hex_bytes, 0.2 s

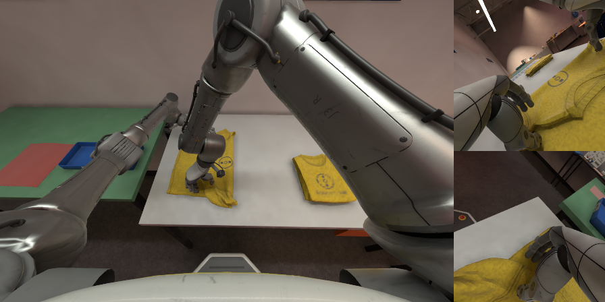R -96 602 305, 23 97 6, -93 24 -26, 51, tips 13 17 134, 25 84 136, 7 85 135, -11 85 131. L -106 598 566, 41 91 -9, -89 42 19, 50, tips 13 -18 134, 25 -84 135, 7 -84 136, -11 -84 131. Base. Head 0 50. Camera 1450, 0 77 64, 100 0 0

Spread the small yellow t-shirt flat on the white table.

80780681D80080080080B8008008008008008008008008008008008007FE80480F800800800847800800800800800800800800800800800800800800800800800
